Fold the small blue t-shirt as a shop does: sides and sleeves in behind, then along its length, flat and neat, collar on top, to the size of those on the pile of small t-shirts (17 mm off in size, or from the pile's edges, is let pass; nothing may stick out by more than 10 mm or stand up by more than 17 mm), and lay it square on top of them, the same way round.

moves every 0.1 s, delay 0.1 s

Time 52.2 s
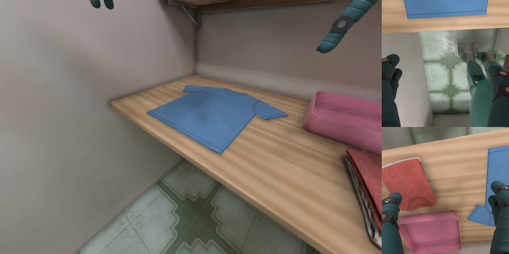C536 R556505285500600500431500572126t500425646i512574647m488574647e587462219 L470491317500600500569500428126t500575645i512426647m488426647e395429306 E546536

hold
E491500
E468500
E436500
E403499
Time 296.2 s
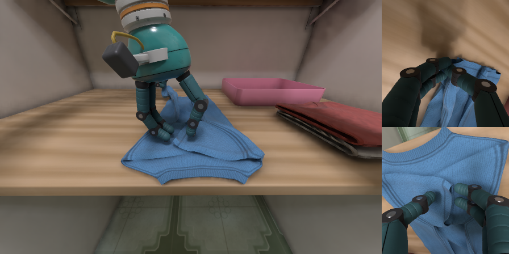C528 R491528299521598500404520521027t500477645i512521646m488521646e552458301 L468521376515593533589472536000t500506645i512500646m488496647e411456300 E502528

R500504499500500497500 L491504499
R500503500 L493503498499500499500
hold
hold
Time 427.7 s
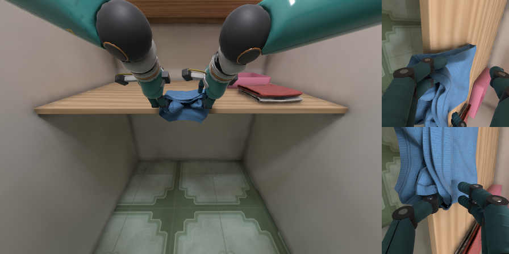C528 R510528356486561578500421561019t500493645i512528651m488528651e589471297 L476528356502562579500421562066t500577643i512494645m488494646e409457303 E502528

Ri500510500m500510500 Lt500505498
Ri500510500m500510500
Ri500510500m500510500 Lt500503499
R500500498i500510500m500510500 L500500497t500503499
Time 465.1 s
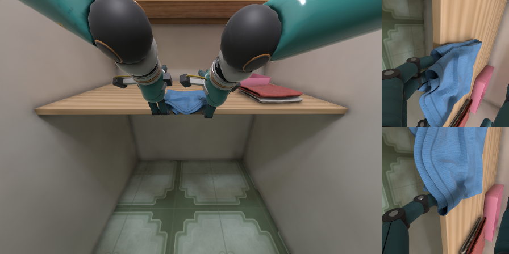C528 R510530349485561578500421562097t500485641i512598634m488600631e589472297 L478528350502562579500421562108t500601629i512476647m488475647e413453304 E502528

hold
L500499500
R500499499i500503497 L500498499
R500497498 L500497498
R499496499 L501495497
R499496500i500504497 L501494497
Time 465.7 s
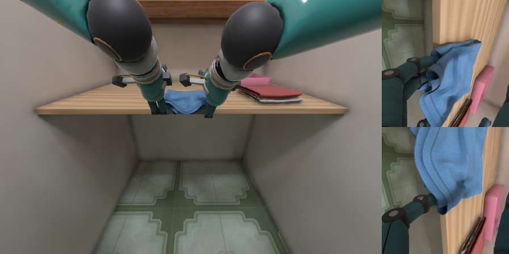C528 R509529348485561578500421562096t500485641i512595635m488600631e589471297 L478527349502562579500421562108t500601629i512476647m488475647e413452303 E502528

R500495499 L501494499
R501494499 L501493500
R501494500i500503497 L502493500
R500494501i500503497 L502494500
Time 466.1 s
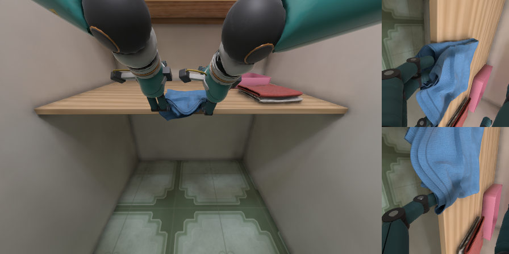C528 R510527348485561578500421562097t500485641i512599633m488600631e589470297 L479524349502562579500421562108t500601629i512476647m488475647e413450303 E502528

R500494501i500503497 L501495501
R500496501i500503497 L500496501
R500498501
hold
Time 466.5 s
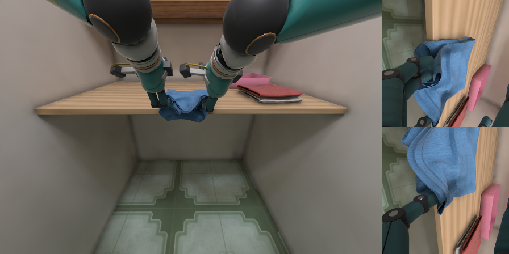C528 R510525348486561578500421562097t500485641i512598633m488600631e590469297 L479522349502562579500421562108t500601629i512476647m488475647e413450303 E502528

Ri500503497
hold
Ri500503497
hold
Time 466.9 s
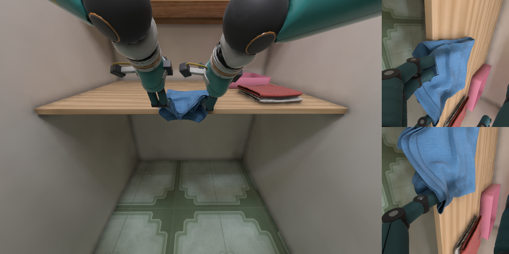C528 R510525349485561578500421562096t500485641i512596635m488600631e590469297 L479522349502562579500421562108t500601629i512476647m488475647e413450303 E502528

Ri500504497
Ri500504497
hold
Ri500503497
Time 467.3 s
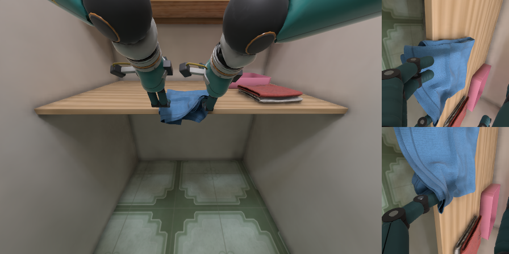C528 R510525349485561578500421562097t500485641i512597634m488600631e590469297 L479522349502562579500421562108t500601629i512476647m488475647e413450303 E502528

Ri500503497
Ri500503497
Ri500503497
hold
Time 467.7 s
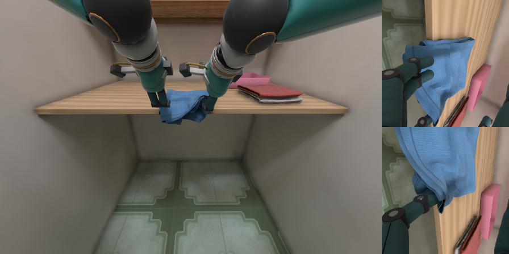C528 R510525349485561578500421562097t500485641i512598633m488600631e590469297 L479522349502562579500421562108t500601629i512476647m488475647e413450303 E502528

hold
Ri500503497
hold
hold
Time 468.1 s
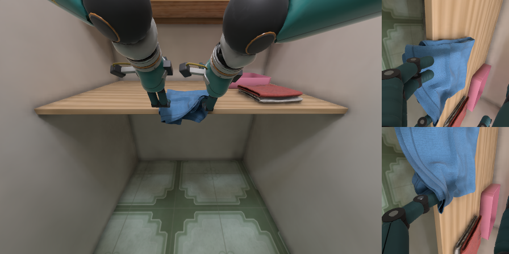C528 R510525349485561578500421562096t500485641i512597634m488600631e590469297 L479522349502562579500421562108t500601629i512476647m488475647e413450303 E502528

Ri500503497
hold
hold
Ri500504497
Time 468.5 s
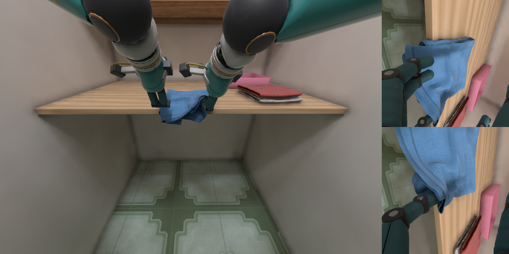C528 R510525349485561578500421562096t500485641i512596635m488600631e590469297 L479522349502562579500421562108t500601629i512476647m488475647e413450303 E502528

Rt500507500i500504497m500494504
Ri500497503m500491507
Rt500507500
Rt500503500i500491506m500491506
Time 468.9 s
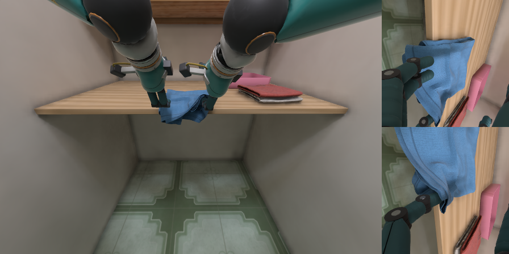C528 R510525349485561578500421562090t500490642i512597634m488596635e590469297 L479522349502562579500421562108t500601629i512476647m488475647e413450303 E502528

Ri500491506m500491506
Ri500491506m500491506
Ri500491505m500491505
Ri500490505m500490505
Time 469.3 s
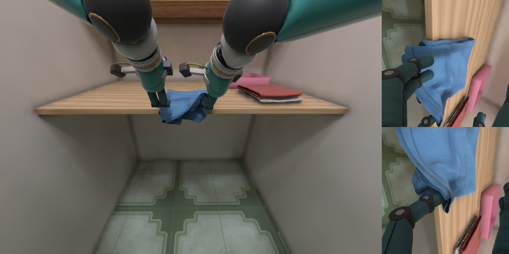C528 R510525349485561578500421562077t500492642i512587641m488586642e590469297 L479522349502562579500421562108t500601629i512476647m488475647e413450303 E502528

Ri500490505m500490505
Rt500499501i500490504m500490504
Ri500490504m500490504
Rt500498502i500490504m500490504
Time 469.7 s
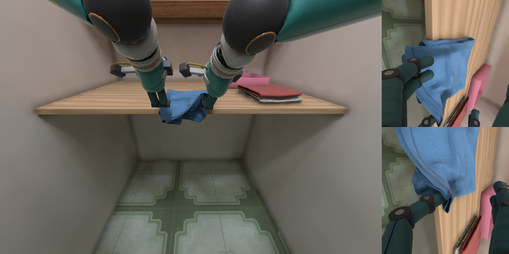C528 R510525349485561578500421562064t500492642i512574648m488573648e590469297 L479522349502562579500421562108t500601629i512476647m488475647e413450303 E502528

Ri500490503m500490503
Rt500498502i500490503m500490503
Rt500498502i500490503m500490503
Rt500498501i500490502m500490502
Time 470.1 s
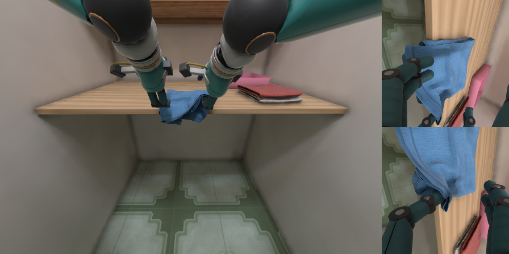C528 R510525349485561578500421562056t500490644i512564651m488563651e590469297 L479522349502562579500421562108t500601629i512476647m488475647e413450303 E502528

Ri500490502m500489502
Rt500499500i500489502m500489502
Ri500489501m500489501
Ri500489501m500489501 L500500499
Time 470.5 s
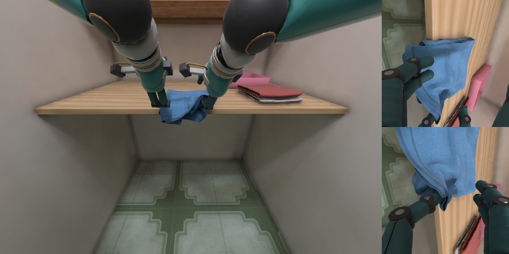C528 R510525349485561578500421562047t500488645i512552654m488551654e590469297 L479522349502562579500421562108t500601629i512476647m488475647e413450303 E502528

Ri500489500m500489500 L501501495
Ri500489500m500489500 L501502492
Ri500489500m500489500 L502503490
Ri500490499m500489499 L502505490e504501502
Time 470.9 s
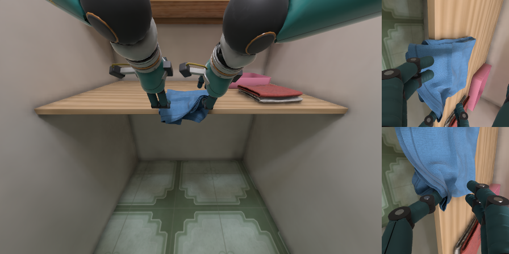C528 R510525349485561578500421562032t500488645i512538654m488536655e590469297 L479523346502562579500421562108t500601629i512476647m488475647e413450303 E502528

Ri500490499m500490499 L502506491
Ri500490499m500490499 L501507493
R500499500i500490498m500490498 L501508495
Ri500490498m500490498 L502510496
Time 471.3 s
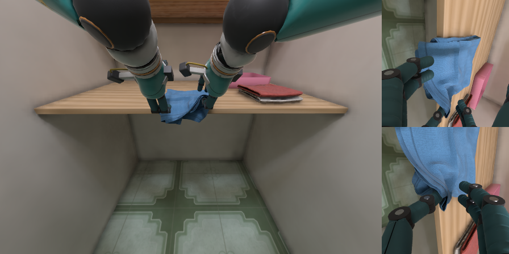C528 R510524349485561578500421562022t500488645i512527653m488526654e590469297 L480525343502562579500421562108t500601629i512476647m488475647e414451304 E502528

Ri500490498m500490498 L503512497
Ri500490497m500490497 L502514497
Ri500490497 L501516498e507510503
Ri500492497m500495498e499497501 L502517499
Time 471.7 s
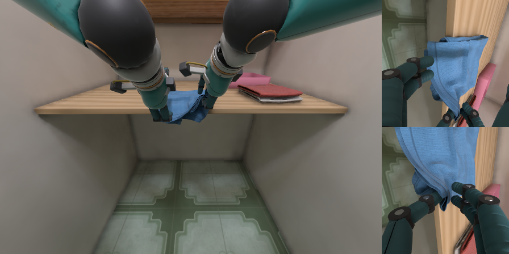C528 R510524349485561578500421562010t500488645i512516651m488514651e590469297 L481530342502562579500421562108t500601629i512476647m488475647e416456305 E502528

Ri500494497m500496498 L502516499
Ri500495498m500496498 L502514500
Ri500496498 L502515500
Ri500496498m500497498 L501513501
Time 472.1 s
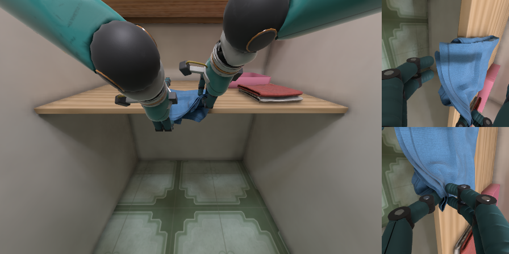C528 R510524349485561578500421562003t500488645i512507647m488508648e589468297 L482537341502562579500421562108t500601629i512476647m488475647e419461306 E502528

L500512503
Ri500497498m500498498 L499512504
Rm500498498 L499512504
Ri500498498m500498498 L500511504
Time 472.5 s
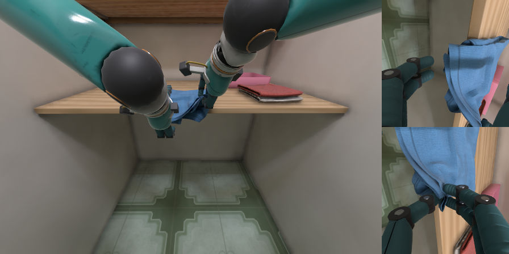C528 R510524349485561578500421562000t500487645i512504646m488505646e589468297 L482543343502562579500421562108t500601629i512476647m488475647e420465306 E502528

Ri500498498m500497498 L500509503
Ri500498498m500497498 L500507502e504502501
Ri500497498m500497498
Ri500497498m500498498 L501500501
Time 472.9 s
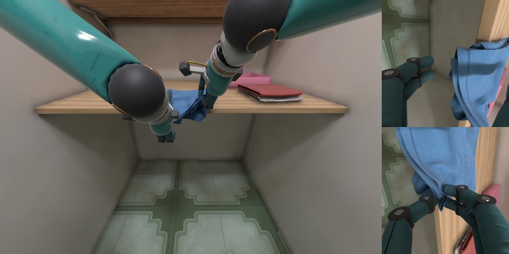C528 R510524349485561578500421562000t500487645i512503644m488503644e589468297 L482546344502562579500421562108t500601629i512476647m488475647e421467307 E502528

Ri500497498m500498498
Ri500497498m500498498
Ri500497498m500497498
Ri500497497m500497497
hold
Ri500497497 L500500501
Ri500496497m500498498 L500500504
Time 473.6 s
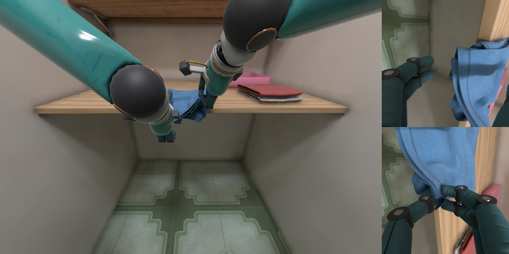C528 R510524349485561578500421562000t500486646i512501642m488500641e589467297 L482546344502562579500421562108t500601629i512476647m488475647e421466307 E502528

L499500507
L499500509
L499499509
L500499509
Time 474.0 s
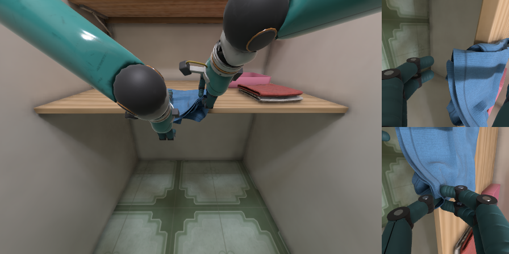C528 R510524349485561578500421562000t500486646i512501641m488499640e589467297 L482546347502562579500421562108t500601629i512476647m488475647e421466307 E502528

L500499510
L500499511
L499499511
L499500511
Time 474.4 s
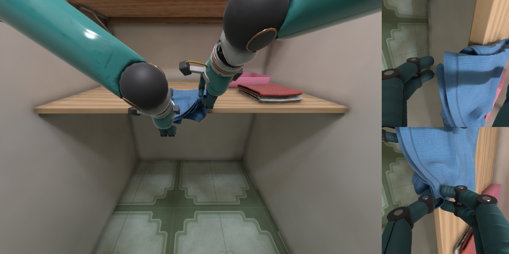C528 R510524349485561578500421562000t500486646i512501641m488499640e589467297 L482546352502562579500421562108t500601629i512476647m488475647e420466306 E502528

L499500510
L500500507e504496501
L500497504e504494501
L501494501e501495500
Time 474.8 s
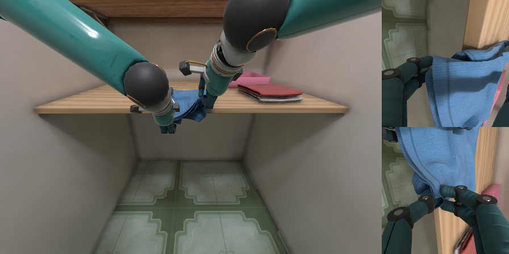C528 R510524349486561578500421562000t500486646i512501641m488499640e589467297 L482546355502562579500421562108t500601629i512476647m488475647e421465307 E502528

L501492500e500495500
L501491500e499495500
L500492500
L499491500
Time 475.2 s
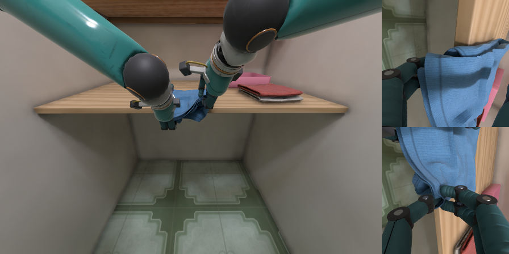C528 R510524349485561578500421562000t500486646i512501641m488499640e589467297 L482542355502562579500421562108t500601629i512476647m488475647e421462307 E502528

L499492498
L499492496
L499492495
L499492495
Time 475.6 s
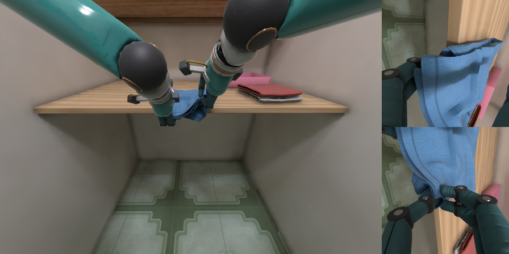C528 R510524349485561578500421562000t500486646i512501641m488499640e589467297 L481538354502562579500421562108t500601629i512476647m488475647e419460306 E502528

L499493494
L500493494
L500493494
L499493494
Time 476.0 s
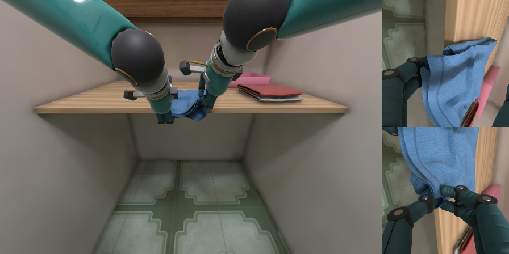C528 R510524349485561578500421562000t500486646i512501641m488499640e589467297 L481535352502562579500421562108t500601629i512475647m488475647e418458306 E502528

L499493494
L499493496
L499493496e501492499
L499494496
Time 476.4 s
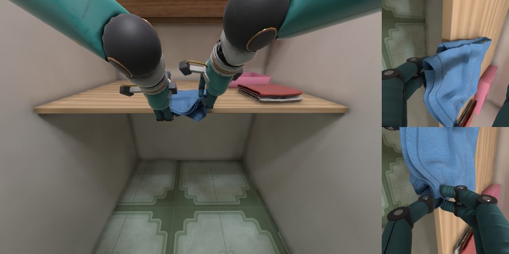C528 R510524349485561578500421562000t500486646i512501641m488499640e589467297 L481532350502562579500421562108t500601629i512475647m488475647e417456305 E502528

L499494496
L498494496
L499493497
L499495498
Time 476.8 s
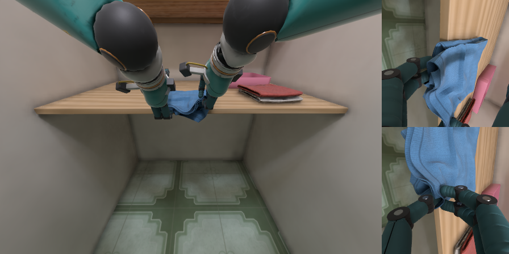C528 R510524349486561578500421562000t500486646i512501641m488499640e589468297 L480530348502562579500421562108t500601629i512475647m488475647e416454305 E502528

L500497498
L500498499
hold
hold
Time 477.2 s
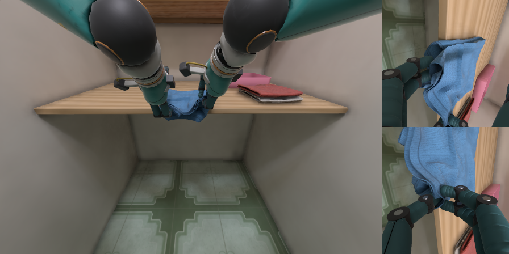C528 R510524349485561578500421562000t500486646i512501641m488499640e589468297 L480529347502562579500421562108t500601629i512475647m488475647e415453305 E502528

hold
hold
hold
hold
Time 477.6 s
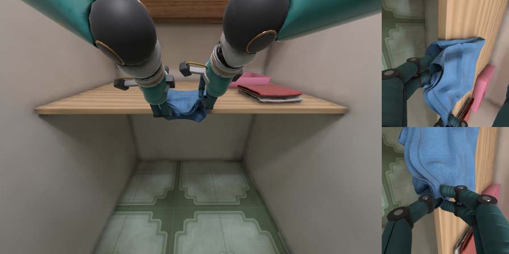C528 R510524349485561578500421562000t500486646i512501641m488499640e589468297 L480529347502562579500421562108t500601629i512475647m488475647e415453305 E502528

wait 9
Lt500493506i500503500m500504500
Lt500486510i500504501m500504501
Lt500489508i500504501m500504501
Lt500489508i500504501m500504501
Lt500486508i500505501m500505501
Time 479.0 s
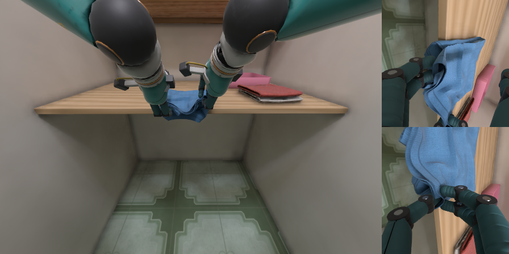C528 R510524349485561578500421562000t500486646i512501641m488499640e589468297 L480529347502562579500421562094t500589638i512479647m488479648e415453305 E502528

Lt500485508i500505500m500505500
Lt500485507i500506499m500506499
Lt500484506i500507499m500507499
Lt500484505i500507499m500507499
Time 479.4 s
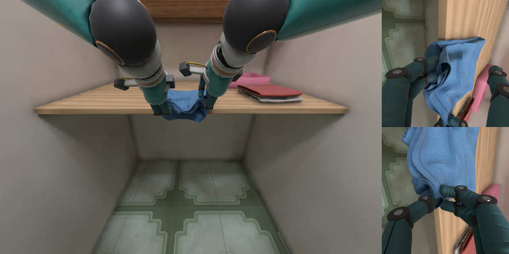C528 R510524349485561578500421562000t500486646i512501641m488499640e589468297 L480529347502562579500421562072t500573647i512485647m488484648e415453305 E502528

Lt500484504
Lt500483503
Lt500483503
Lt500483502
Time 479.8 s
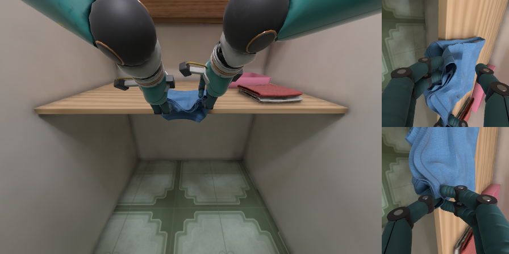C528 R510524349485561578500421562000t500486646i512501641m488499640e589468297 L480529347502562579500421562046t500553652i512490647m488490647e415453305 E502528

Lt500483501
Lt500483500
Lt500483499
Lt500484498
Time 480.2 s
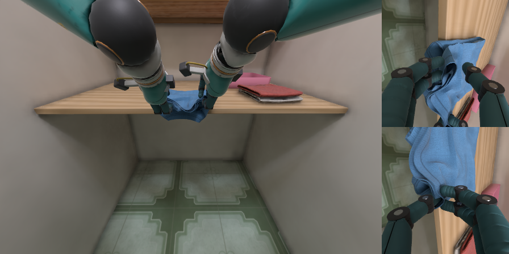C528 R510524349485561578500421562000t500486646i512501641m488499640e589468297 L480529347502562579500421562025t500533654i512491647m488490647e415453305 E502528

Lt500484497
Lt500484496
Lt500486496
Lt500489496
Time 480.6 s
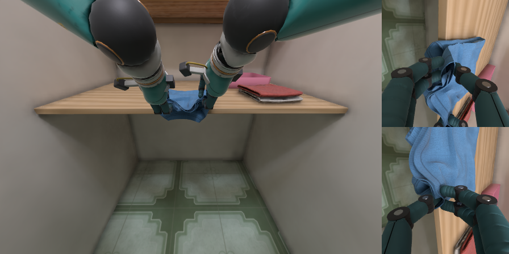C528 R510524349485561578500421562000t500486646i512501641m488499640e589468297 L480529347502562579500421562006t500513650i512491647m488490647e415453305 E502528

Lt500492496
Lt500494496
Lt500494496
Lt500494496
Lt500493495
Lt500493495
hold
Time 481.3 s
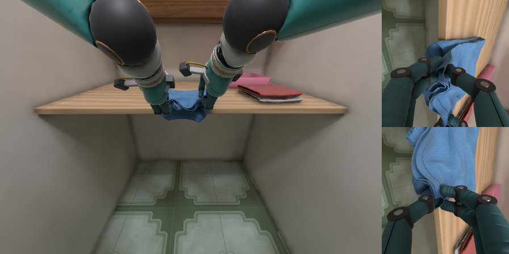C528 R510524349485561578500421562000t500486646i512501641m488499640e589468297 L480529347502562579500421562000t500504645i512489647m488489647e415453305 E502528

Lt500492494
hold
hold
Rt500504500i500508506m500510507 Lt500507503i500506499
Rt500506500i500506506m500508507 Li500507499
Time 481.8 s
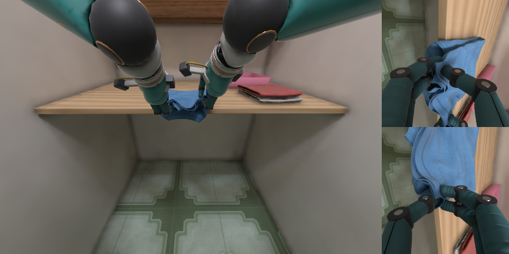C528 R510524349485561578500421562000t500486646i512501641m488499640e589468297 L480529347502562579500421562000t500501642i512488648m488487648e415453305 E502528

Rt500506499m500506506 Li500507499
Rt500507499i500499502m500499502 Li500507499
Rt500506499i500496500m500496500 Li500506500
Ri500495500m500495500 Lt500501500i500504499
